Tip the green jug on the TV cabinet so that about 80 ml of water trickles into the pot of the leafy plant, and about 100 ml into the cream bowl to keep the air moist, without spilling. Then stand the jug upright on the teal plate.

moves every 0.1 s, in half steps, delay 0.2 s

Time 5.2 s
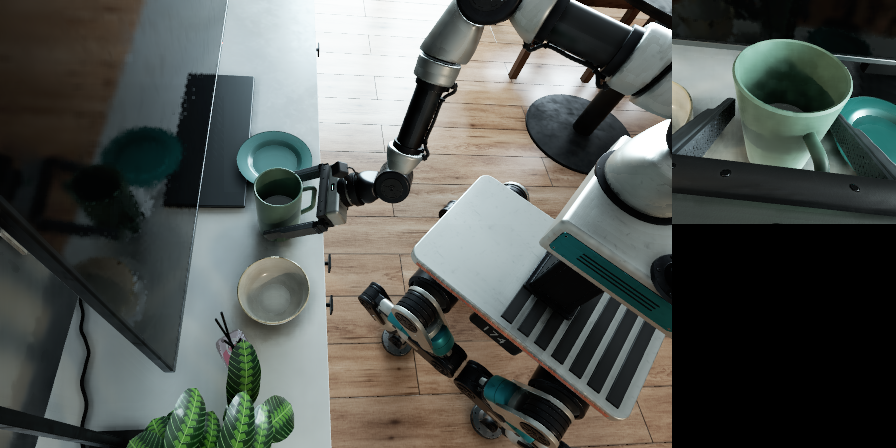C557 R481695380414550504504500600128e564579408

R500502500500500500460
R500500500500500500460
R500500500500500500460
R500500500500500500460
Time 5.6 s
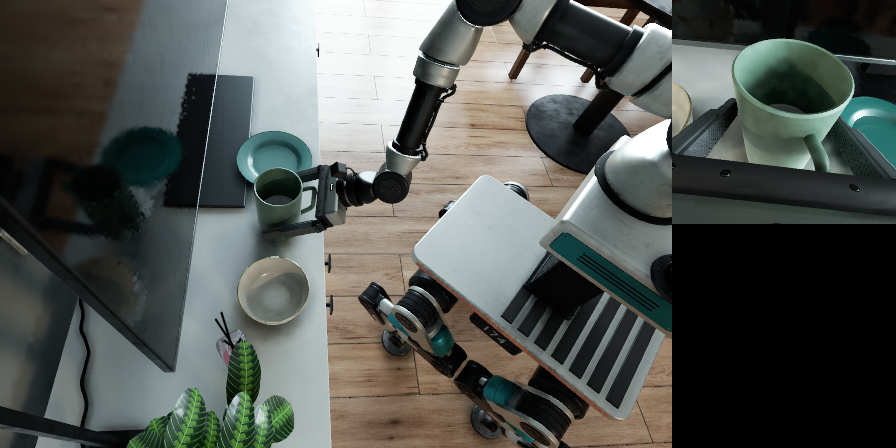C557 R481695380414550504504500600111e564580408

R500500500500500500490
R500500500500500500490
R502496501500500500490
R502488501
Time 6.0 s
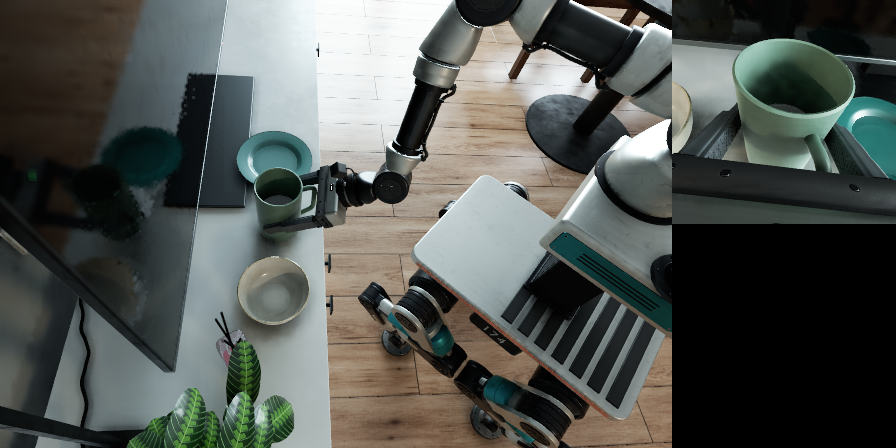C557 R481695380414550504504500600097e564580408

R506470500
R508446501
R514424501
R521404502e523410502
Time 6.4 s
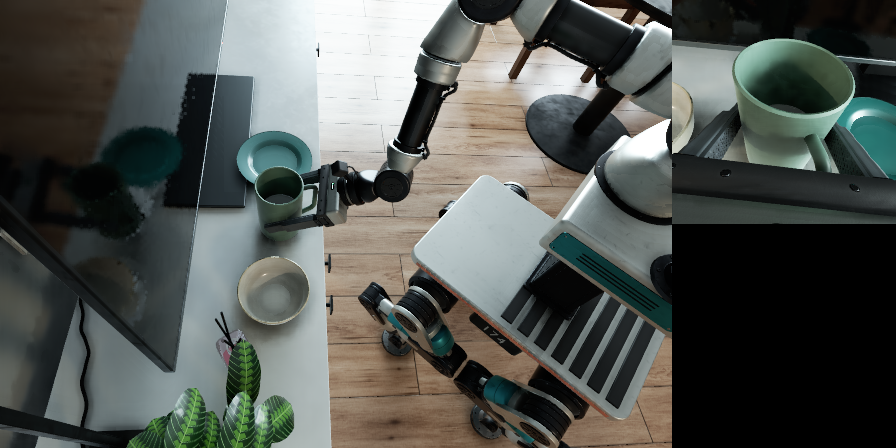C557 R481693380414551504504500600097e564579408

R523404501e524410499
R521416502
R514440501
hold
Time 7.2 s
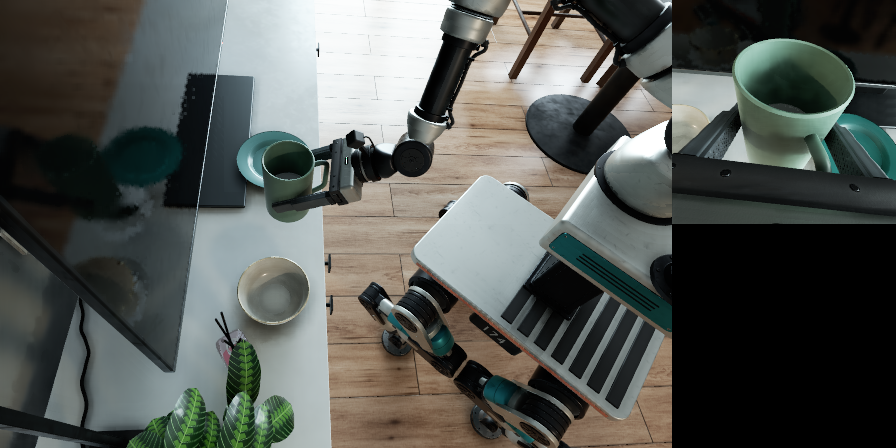C557 R486674380414551504504500600097e570559409

R498492493502500501500
R498486484504498500500
R494474467507498498500
R490464453511496500500
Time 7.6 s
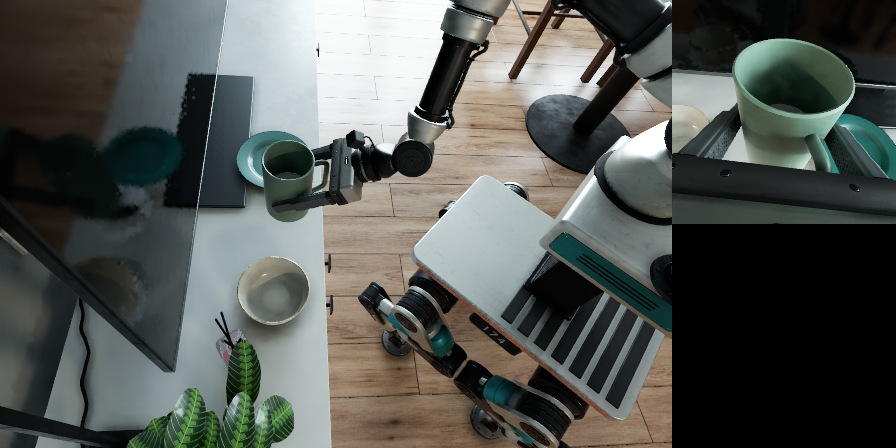C557 R486674380414550504504500600097e570559409

R485450434516494498500
R482438415522492498500e479440410
R478424399525490497500e482428392
R476418387527488498500e488424379
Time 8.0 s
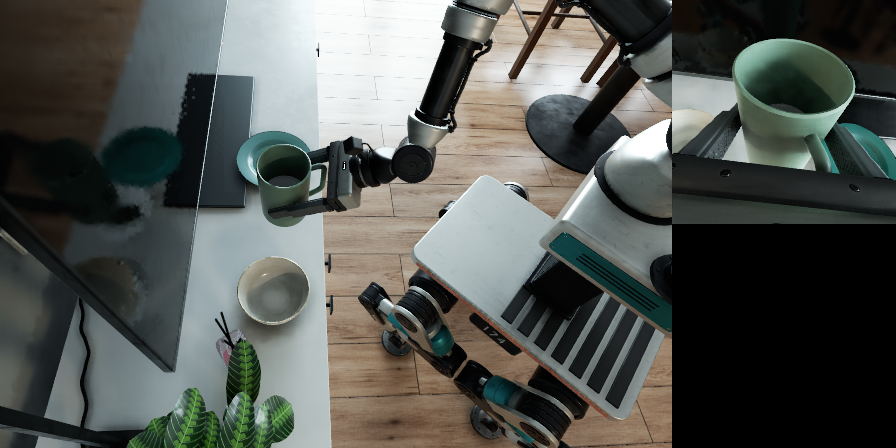C557 R484668372414551505502493600097e568554403

R473412382529488498500e497424376
R472410379529488497500
R473410378531488497500
R473408378529488497500
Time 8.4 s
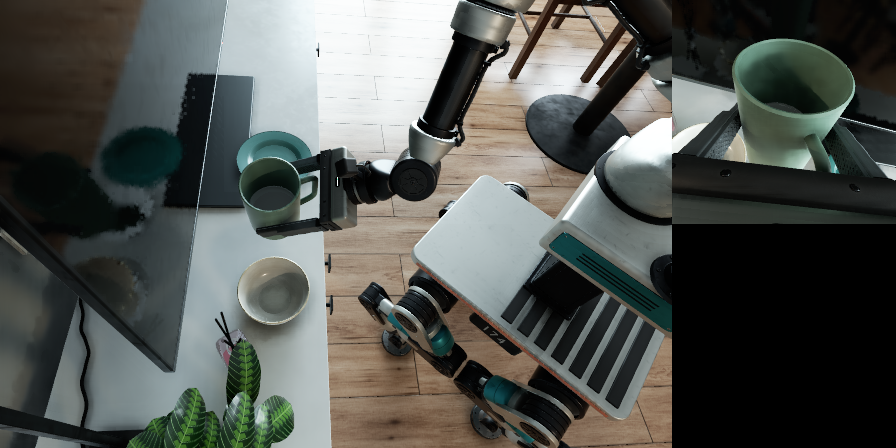C557 R480656355415552508496478597097e566543385

R476410376529488497500
R473408378529488497500
R473410378529488497500
R473412378530488499500
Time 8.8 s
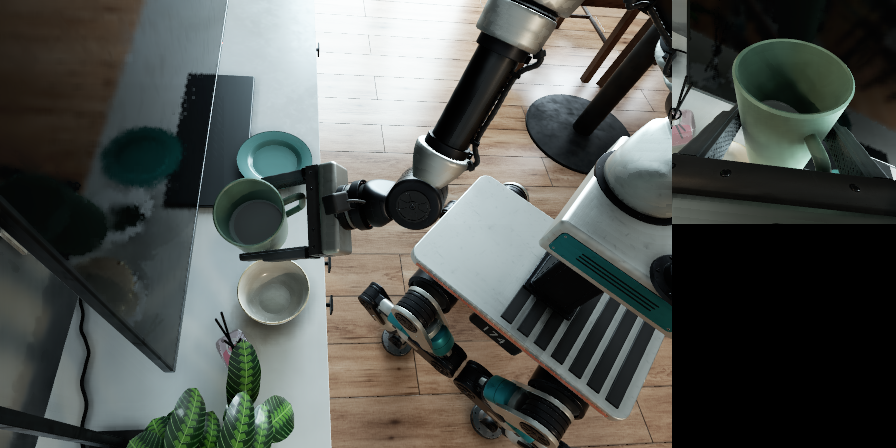C557 R475642336415552511489462592097e568533366

R474418376529486498500
R474428374530486499500
R473444371529486497500
R472462369529488497500
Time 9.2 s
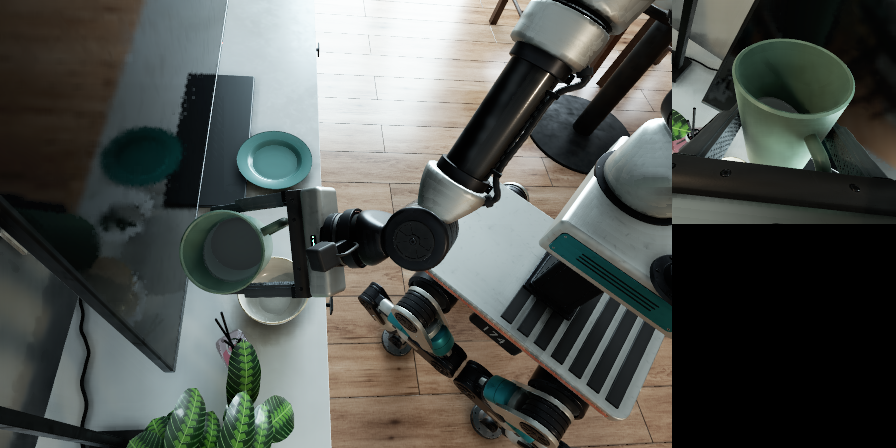C557 R471629317415551514482448584097e572528351

R471480366529488497500
R470496368529488498500
R474510376529488498500
R476518387529490498500
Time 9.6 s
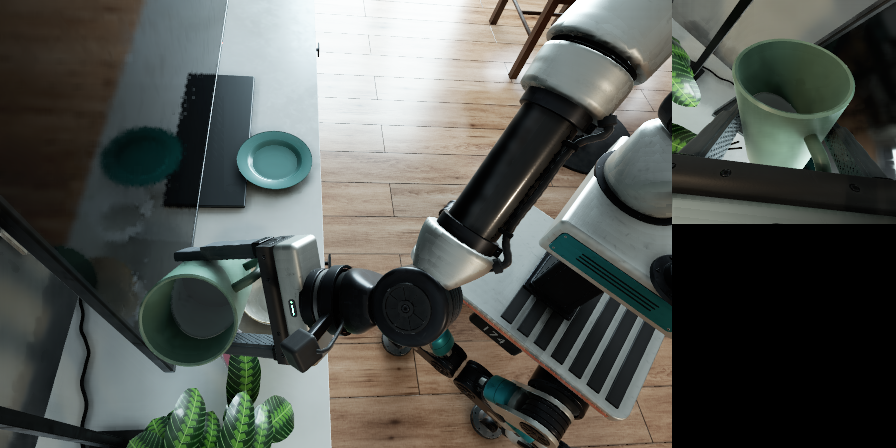C557 R466623296416551517476436573097e571532339

R480522408528492500500
R485524430526492499500
R490524453523494501500
R494522472521496502500
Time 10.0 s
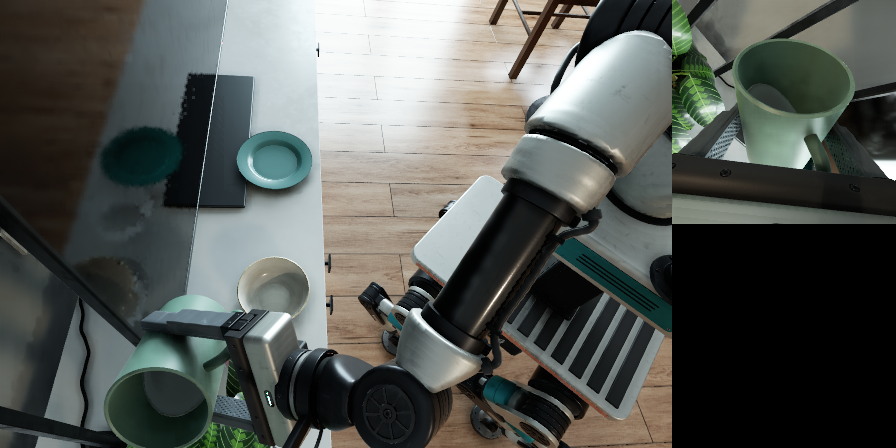C557 R462626279415549521472426561097e568544325

R497518486516498502500
R500516494514500501500
R500510500
R500506500506500500500
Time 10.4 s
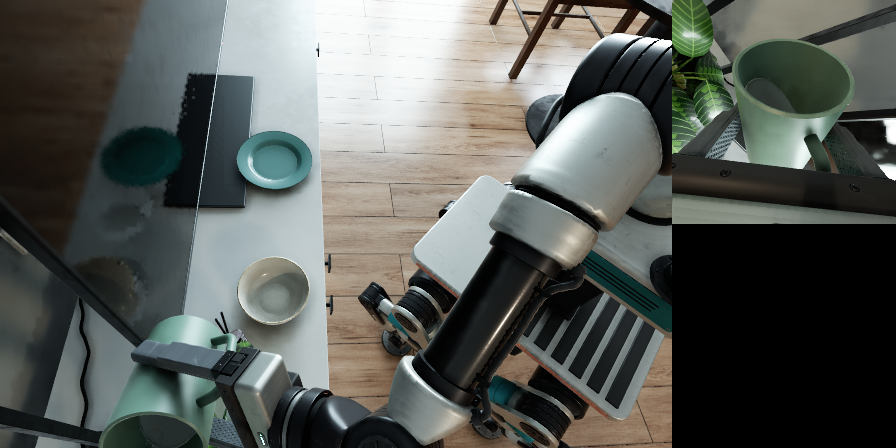C557 R461630274415546524471419552097e567552318

R499502502504500500500
hold
hold
hold
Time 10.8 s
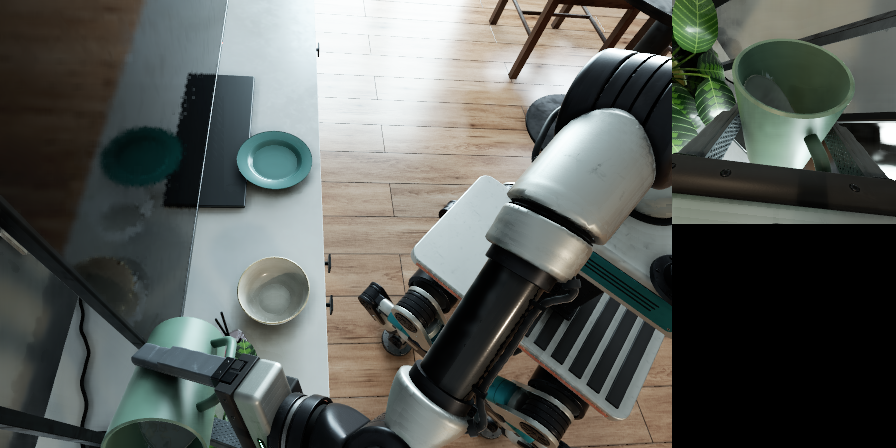C557 R461632274415545526471418549097e567554316

hold
hold
hold
hold
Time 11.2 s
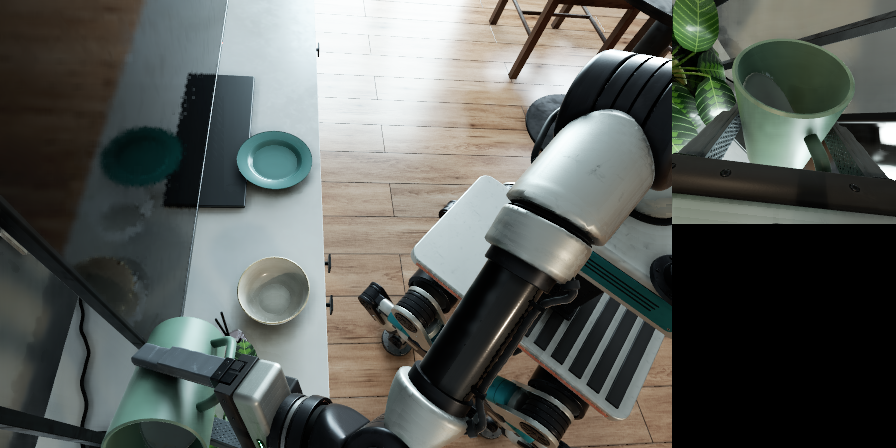C557 R461632274415545526471417548097e567555316

hold
hold
R502498501506500500500
R502498501513500501500
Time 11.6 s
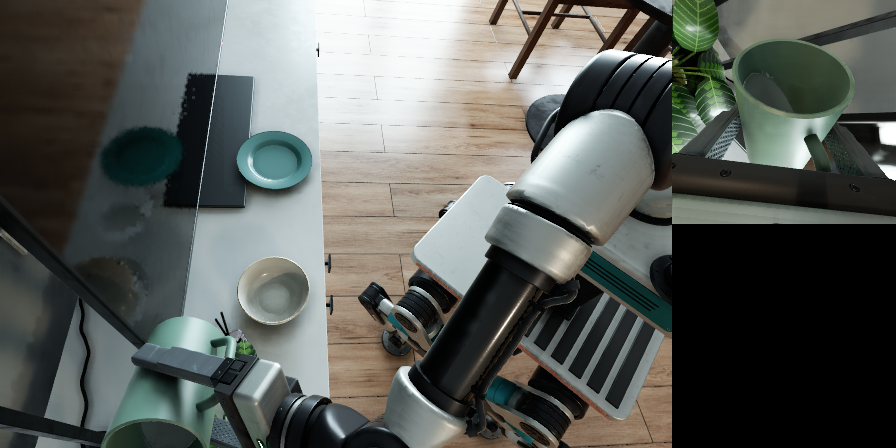C557 R461632274415545526471417548097e567555316

R503500499516500502500
R501500498516500502500
R501500498516500502500
R501496498516500502500
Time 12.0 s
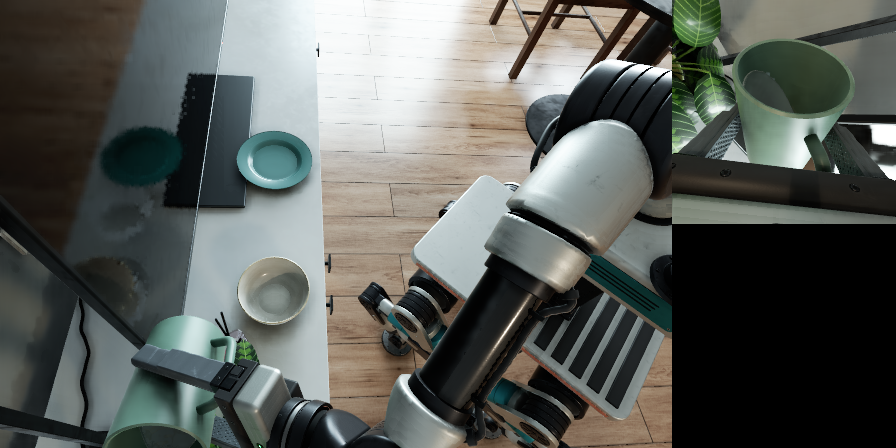C557 R461632274415543529471415543097e567556315

R501496498517500500500
R501496498517500500500
R501494498513500501500
R500496500508500501500
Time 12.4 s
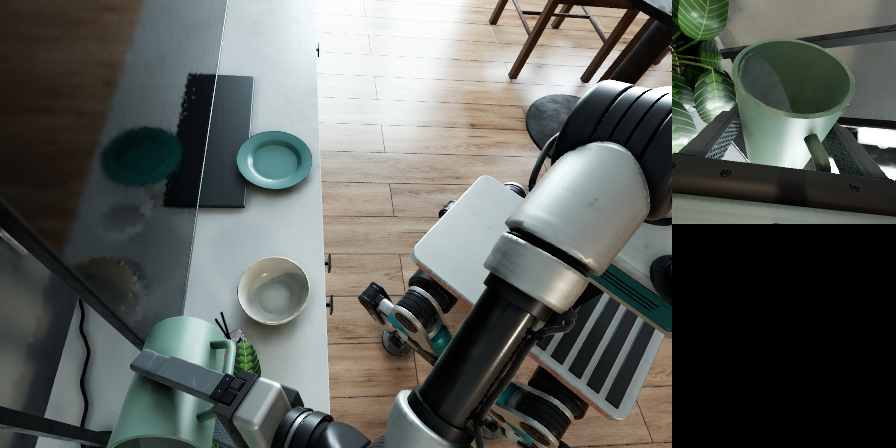C557 R461632274414540533472411536097e568559312

R499496502506500502500
hold
R502498501504500501500
hold
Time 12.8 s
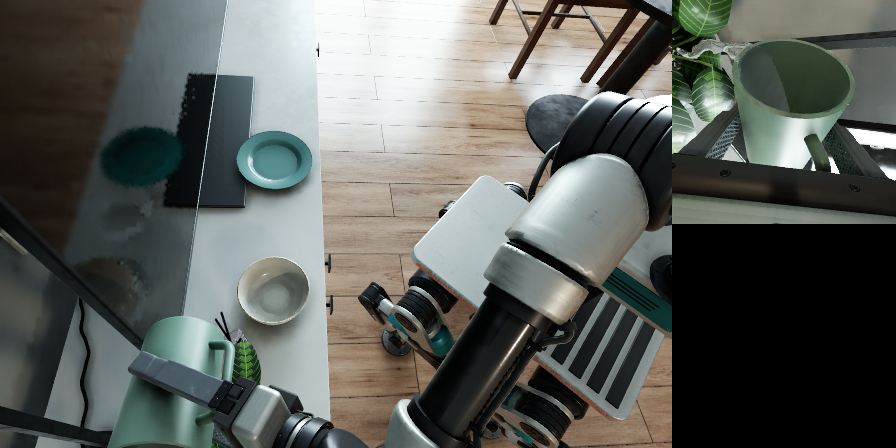C557 R461632274414538535472409531097e568561310

R503498499504500500500
R501496498
hold
R501496498504500501500
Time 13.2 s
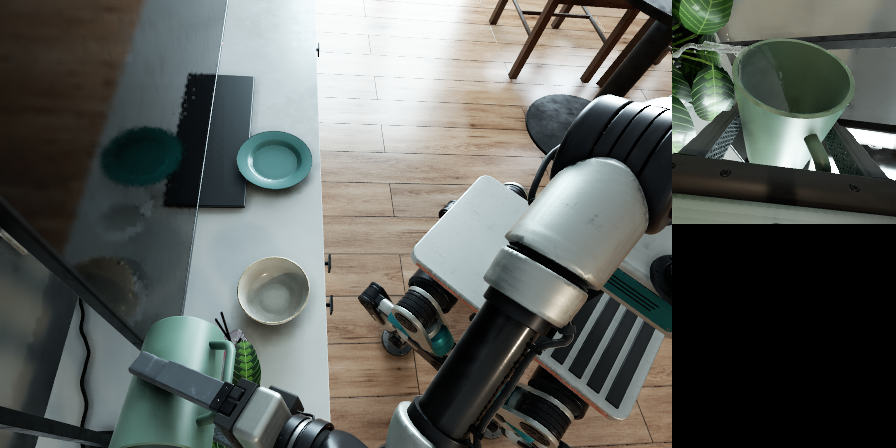C557 R461632274414537535472409530097e568561310

hold
R500498500504500501500
R500496500
R500496500504500500500
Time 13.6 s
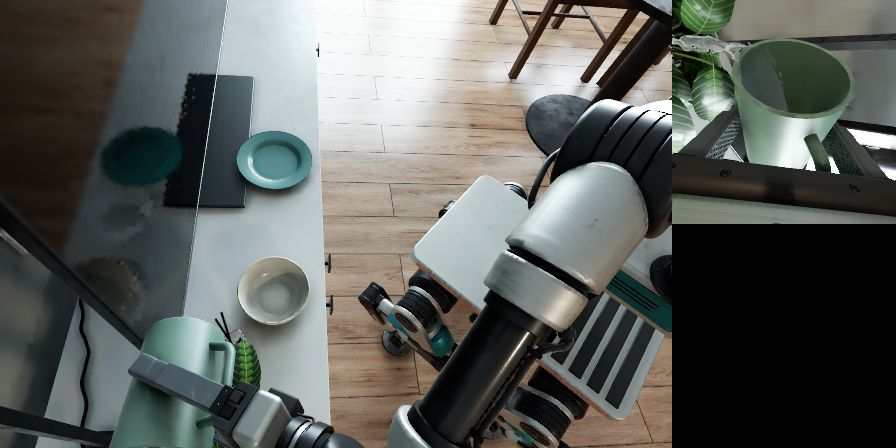C557 R461632274414537536473408528097e568562309

hold
hold
R502498501504500501500
hold
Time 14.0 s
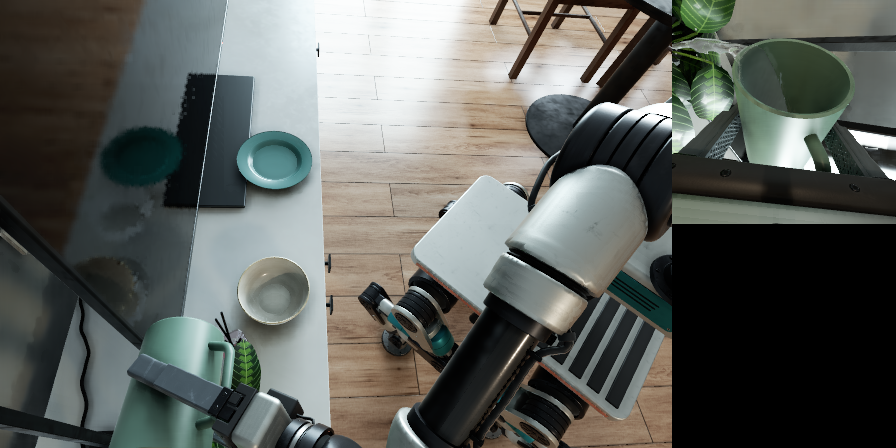C557 R461631274414536536472408527097e569563309

R501498498504500500500
hold
R500498500496500499500
R501500503487500499500
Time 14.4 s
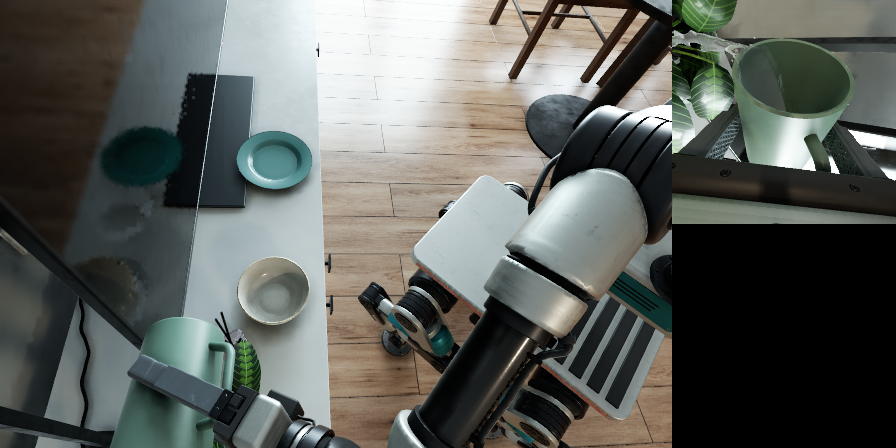C557 R461631273414535537473407525097e569563309

R500502504478500500500
R501502503475500499500
R502500501475500499500
R501498503479500498500
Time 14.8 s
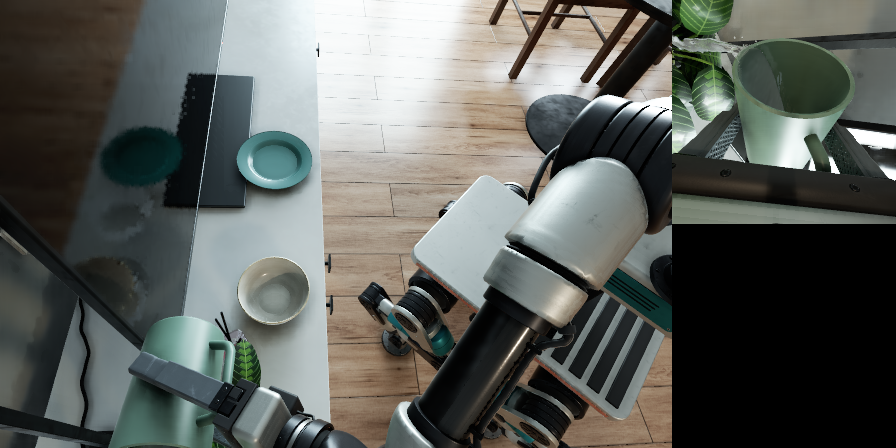C557 R461632274414538535472409530097e568561310

R500498500483500500500
R500496500489500500500
R500498500494500500500
hold
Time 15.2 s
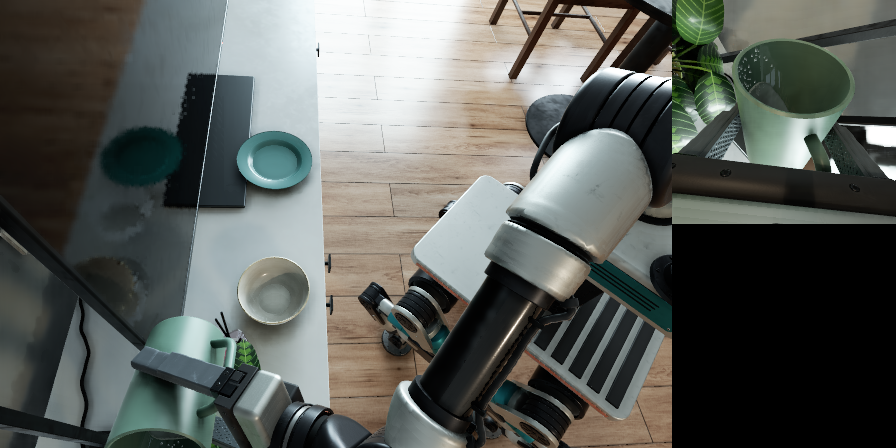C557 R461632274415543529471414542097e567557314

hold
hold
hold
hold
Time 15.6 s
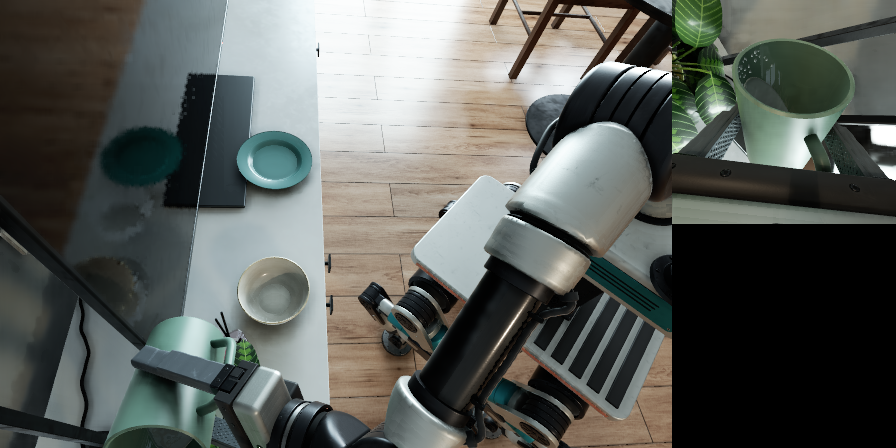C557 R461632274415544529471415544097e567556315

hold
hold
hold
hold
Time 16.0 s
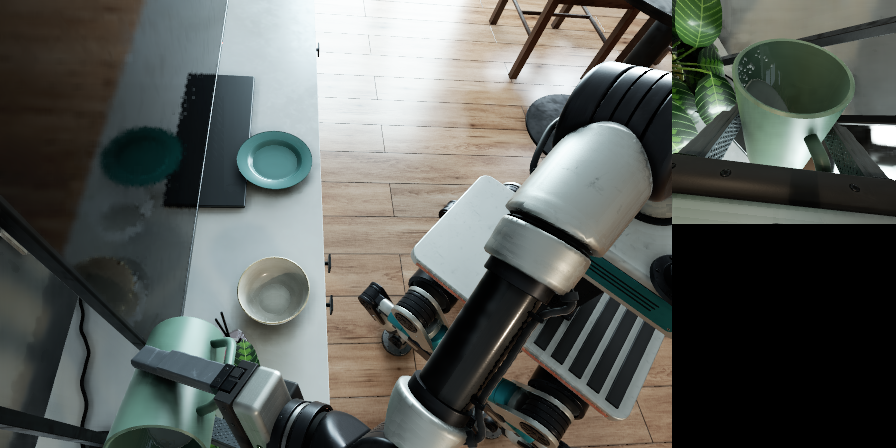C557 R461632274415544529471415544097e567556315

hold
hold
hold
hold
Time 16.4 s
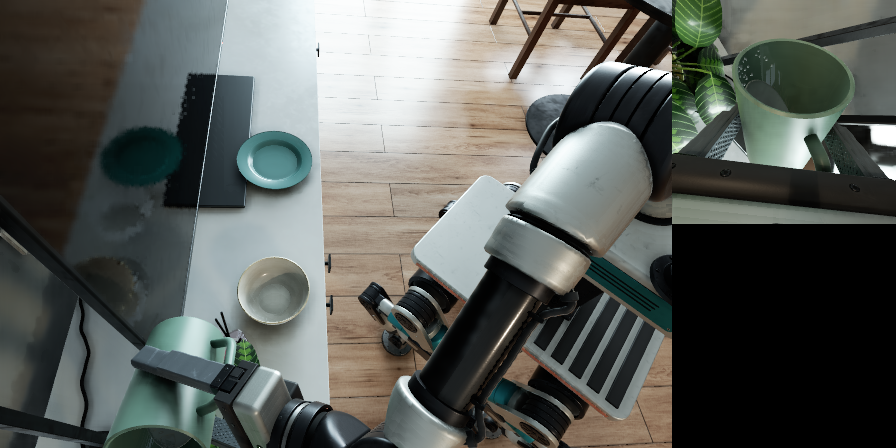C557 R461632274415544529471415544097e567556315

hold
hold
hold
hold
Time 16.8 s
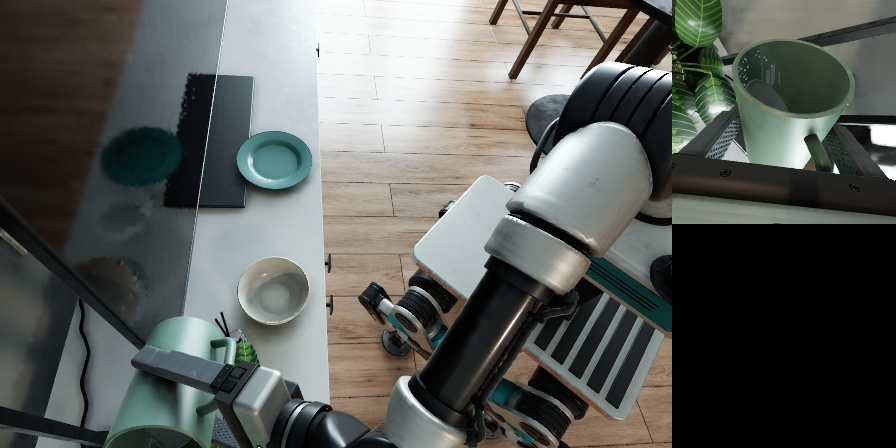C557 R461632274415544529471415544097e567556315

hold
hold
hold
R500496500497500501500
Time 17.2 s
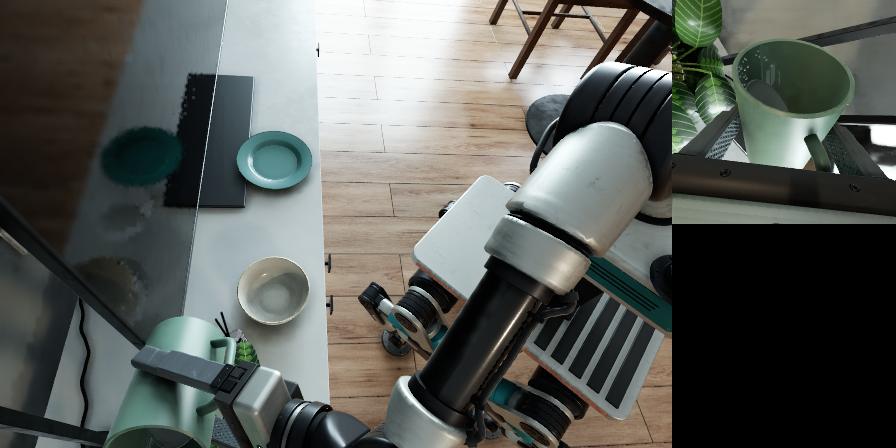C557 R461632274415544529471415544097e567556315

R501494503496500500500
R503490510491500501500
R505488521489498500500
R507484542487498501500
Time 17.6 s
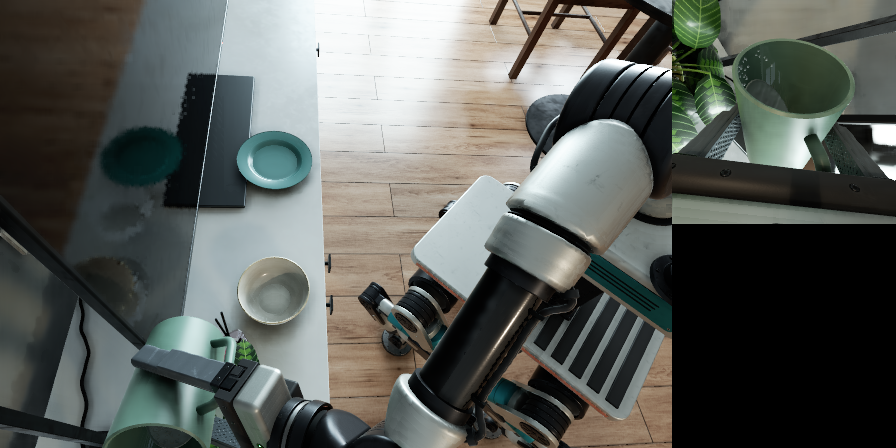C557 R461632274415544528471416545097e567556315

R512480563487498501500
R517476588488498502500
R521476611492498503500
R524478630
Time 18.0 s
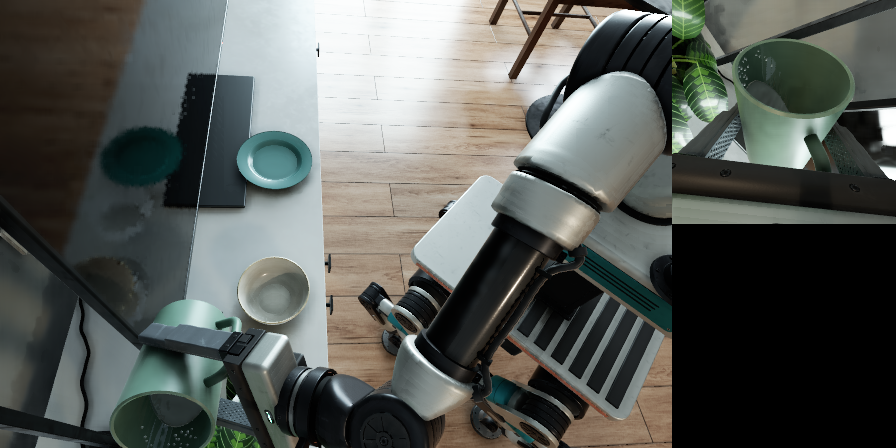C557 R462629281414545523471419551097e567549321

R527484638500498504500
R527496638502500505500
R526514635502498507500
R525536628502498507500
